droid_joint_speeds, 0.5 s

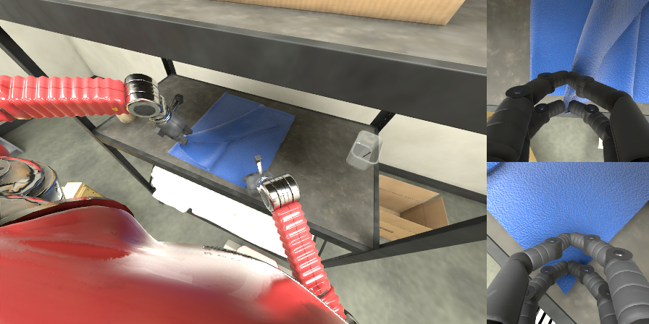R joints 5 -5 -47 114 -3 -82 94, 380 125 891, 45 42 -79, 68 -73 0, 0, tips 18 -1 147, 18 7 148, -18 4 147, -18 -5 146. L joints 62 89 -78 134 -123 71 -40, 389 416 988, 35 13 -93, 0 -99 -14, 0, tips 18 4 146, 18 -5 148, -18 -9 144, -18 8 144. Torso joints 522. Head 25 54. Camera 85 30 1436, 53 24 -81, 42 -91 0

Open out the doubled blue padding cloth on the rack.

[0.16, 0.09, -0.14, 0.02, 0.05, -0.10, 0.27, 0.99, 0.000, -0.074, 0.044, 0.000, 0.091, 0.069, 0.000, 0.095, 0.070, 0.000, -0.088, 0.064, 0.00, 0.00, 0.00, 0.00, 0.00, -0.01, 0.00, 1.00, 0.000, 0.000, 0.000, 0.000, 0.000, 0.000, 0.000, 0.000, 0.000, 0.000, 0.000, 0.000, 0.001, 0.00, 0.00]
